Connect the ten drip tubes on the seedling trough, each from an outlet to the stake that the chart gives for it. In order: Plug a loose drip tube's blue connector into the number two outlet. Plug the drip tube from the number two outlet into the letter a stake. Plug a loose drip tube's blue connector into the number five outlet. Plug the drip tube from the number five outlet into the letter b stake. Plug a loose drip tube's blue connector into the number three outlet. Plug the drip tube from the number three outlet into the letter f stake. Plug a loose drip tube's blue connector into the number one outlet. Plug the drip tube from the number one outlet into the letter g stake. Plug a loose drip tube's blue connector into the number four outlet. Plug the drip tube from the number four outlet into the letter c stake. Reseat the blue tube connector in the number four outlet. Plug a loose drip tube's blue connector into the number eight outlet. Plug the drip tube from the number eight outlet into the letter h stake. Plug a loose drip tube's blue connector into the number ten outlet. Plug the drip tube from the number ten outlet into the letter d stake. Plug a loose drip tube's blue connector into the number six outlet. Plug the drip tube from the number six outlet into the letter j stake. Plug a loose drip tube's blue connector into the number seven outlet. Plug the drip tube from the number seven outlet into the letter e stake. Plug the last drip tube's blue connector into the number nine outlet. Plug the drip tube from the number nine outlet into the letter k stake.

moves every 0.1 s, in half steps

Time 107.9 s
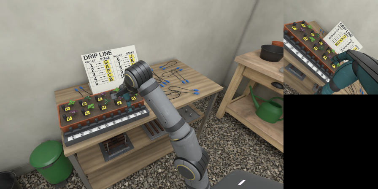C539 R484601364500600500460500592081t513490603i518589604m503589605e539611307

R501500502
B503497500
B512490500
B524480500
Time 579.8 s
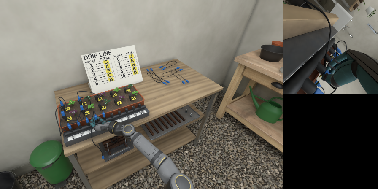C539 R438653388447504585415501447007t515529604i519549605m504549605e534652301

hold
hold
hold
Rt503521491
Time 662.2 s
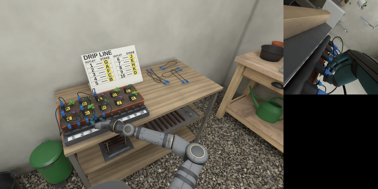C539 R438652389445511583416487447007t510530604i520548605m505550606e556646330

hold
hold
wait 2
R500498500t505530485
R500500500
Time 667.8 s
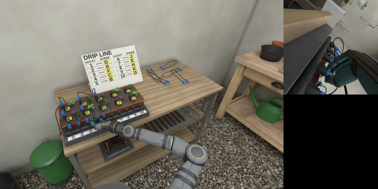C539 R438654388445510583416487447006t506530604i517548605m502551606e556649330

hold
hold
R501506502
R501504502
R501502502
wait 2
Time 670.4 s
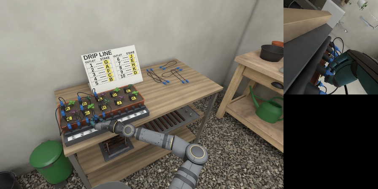C539 R438653389445510583417487446006t507530604i518548605m502550606e556648330

hold
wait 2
R500498500
hold
Rt508530486m502487494
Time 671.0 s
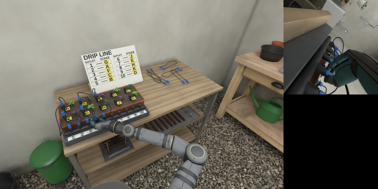C539 R437653389445510583416487447007t508530604i518548605m502550606e556647330

hold
hold
Rt507527488i499483492m499488494
Rt507525489i499484493m499489495
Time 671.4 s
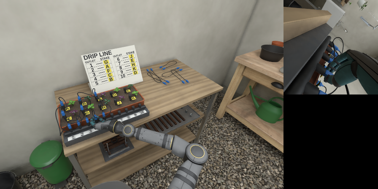C539 R437653389445510583416487447007t508530604i517548605m505550606e556647330

R500500500t506519493i500488495m499491496
Rt505508498i500496498m500496498
Rt504500500i499501500m500499499
Rt504499500i499502500m500500499
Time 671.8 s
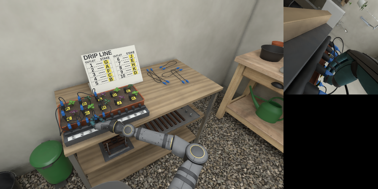C539 R437653389445510583416487447009t509528605i518549605m504551606e556647330

Rt505500500
Rt504500500i500502500m500501499
Rt503496500i500505500m500505499
Rt502495499
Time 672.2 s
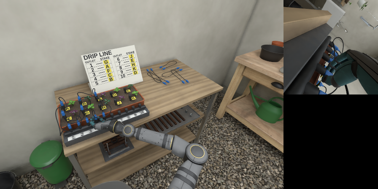C539 R437653389445510583416487447014t513526605i518552605m504553605e556647330

hold
R501500502t499499500m500501500
hold
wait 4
R503500495
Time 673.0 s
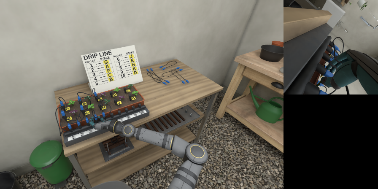C539 R437653389445510583416487446020t513523605i518555605m504556605e556648330

R505500490
R513498482
R518498476
R522496469
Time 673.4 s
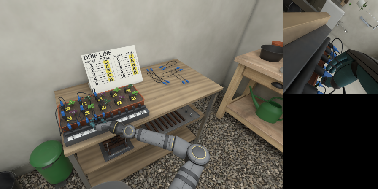C539 R439653387445510583416487447020t513523605i518555605m504556605e558647329

R523496464
R524494462
R523494464
R520496469
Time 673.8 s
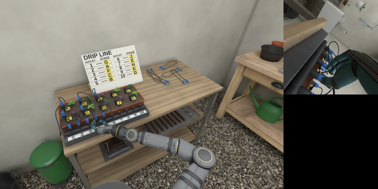C539 R442652381445510583416487447020t513523605i518555605m504556605e562645325

R517496478
R511498486
hold
hold
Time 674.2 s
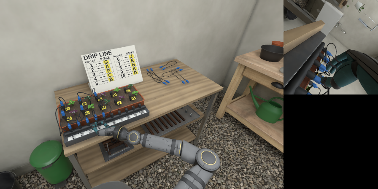C539 R444652378445510583416487447020t513523605i518555605m504556605e564645322

hold
hold
R505498490501500498500
R512494478505500494500t499499500i500501500
R523490456507502490500
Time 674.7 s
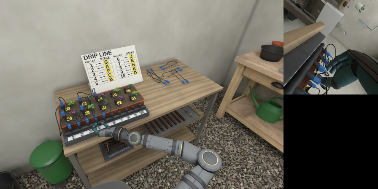C539 R445652376445510583416489446020t513523605i518556605m504556605e565643322

R531482441508502485500t500498500i500502500m500501501
R536466429508502483500t500499500i500501500
R537448427506502484500t500498500i500501500m500502500
R531428435500502487500t500499500i500501500
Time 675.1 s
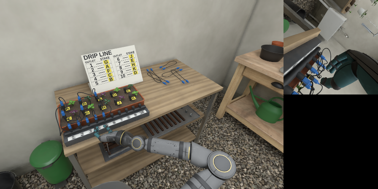C539 R451646366447511584415498447023t513521605i518557605m504557605e569631312

R524414447497500490500t500499500
R517410458494500493500t500499500i500501500m500501500
R511412468494500493500i500501500m500501500
R509426472494500495500
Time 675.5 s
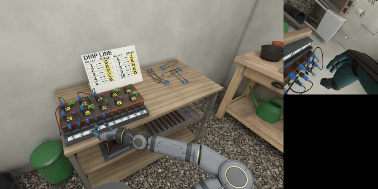C539 R454633359448516584415500448025t513520605i518558605m504559605e570619300

R506442479
R504464486498498499500
hold
hold
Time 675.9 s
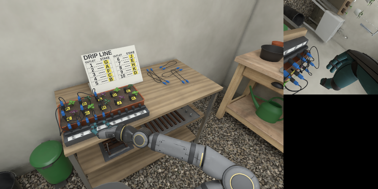C539 R454627357448517584415500447026t512520605i518559605m504559605e570615295

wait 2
R499500502
R496500501496500501500
R488498501490498503500
R477498498481496506500
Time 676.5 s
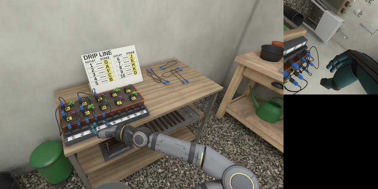C539 R454627357448518583415499447026t512520605i518559605m504559605e569615295

R460498497469492507500
R444496493457488510500
R426496490445484512500
R416502491431482508500
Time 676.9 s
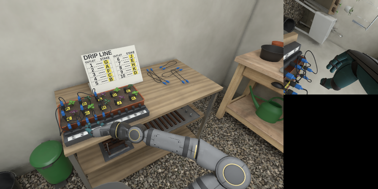C539 R447627356443531576418485444026t512520605i518559605m504559605e566614302

R413520501420478498500e425478585
R418540511412476484500
R425554520409472474500
R428552519409472466500
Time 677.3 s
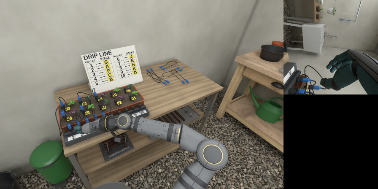C539 R435632356437557553423466446026t513520605i518559605m504559605e553610315

R435540513412472463500
R441522505419472459500e362474555
R465508510430472454500e363474536
R512502528449474448500e376474519
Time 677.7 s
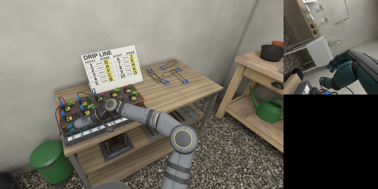C539 R425639356448585507423457453026t513520605i518559605m504559605e534607325

R563496546467474445500e399478504
R606486555482476445500e422482496
R626470553491476446500e433482491
R631452541495478447500e442484488
